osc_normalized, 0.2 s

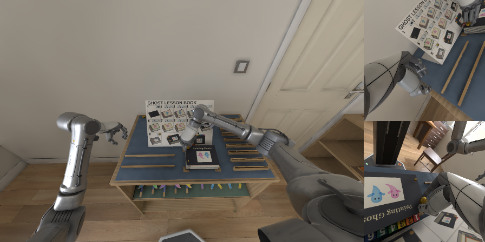R 555 -143 868, 7 0 -100, -58 81 -4, 10, tips 16 33 134, 16 70 136, 7 47 72, -11 45 64. L 617 224 954, 0 0 -100, -74 67 0, 33, tips 15 -26 134, 26 -75 135, 7 -75 136, -11 -43 71. Base. Head -12 41. Camera 138 -17 1464, 73 -15 -67, -20 -98 0

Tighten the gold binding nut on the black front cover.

[0.000, 0.000, 0.000, -0.001, -0.005, -0.104, 1.00, 0.000, 0.000, 0.000, 0.000, 0.000, 0.000, 0.000, 0.000, 0.000, 0.000, 0.000, 0.000, 0.000, 0.000, 0.000, 0.000, 0.000, 0.000, 0.37, 0.000, 0.000, 0.000, 0.000, 0.000, 0.000, 0.000, 0.000, 0.000, 0.000, 0.000, 0.000, 0.000, 0.000, 0.000, 0.000, 0.000]
